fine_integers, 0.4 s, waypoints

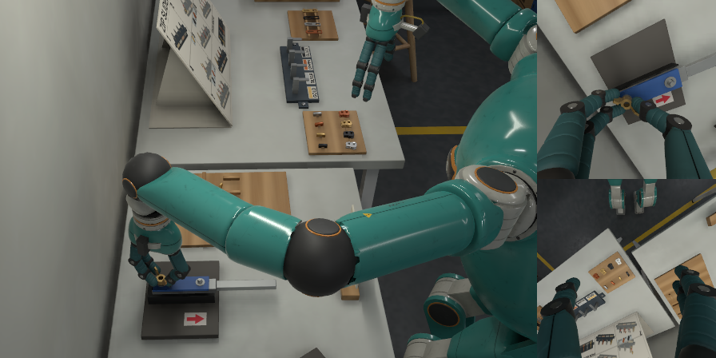R 368 -54 241, 0 0 -100, 0 100 0, 126, tips 0 -75 146, 12 74 147, -12 74 147. L 537 459 71, 0 0 -100, -100 -5 0, 10, tips 0 15 145, 12 -17 146, -12 -8 146. Camera 79 996 971, 32 -65 -69, -88 -47 3
36833,-5362,24138,-24,-31415,-13,12610,0,-7489,14559,1151,7363,14674,-1152,7363,14674,53712,45863,7117,-22799,21595,8,1036,0,1474,14499,1151,-1712,14646,-1151,-833,14642

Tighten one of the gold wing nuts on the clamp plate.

36827,-5361,24160,-24,-31419,-12,12610,0,-7487,14560,1151,7360,14675,-1152,7360,14675,53721,46015,7203,-21736,22664,7,1399,0,1694,14503,1152,-1954,14647,-1151,-1078,14654
